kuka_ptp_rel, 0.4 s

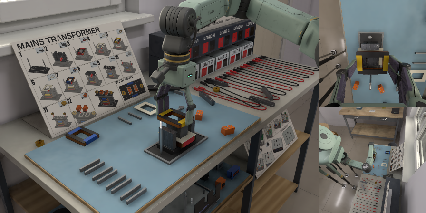R joints 27 102 -85 120 -77 88 11, 573 231 109, 1 0 -100, 99 -13 1, 78. Torso joints 580. Base. Camera 168 894 512, 51 -74 -44, -83 -56 0

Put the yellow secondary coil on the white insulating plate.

PTP_REL {A1 0.19, A2 -0.12, A3 -0.20, A4 1.08, A5 -0.27, A6 -0.36, A7 0.83}
GRIP(68.8)
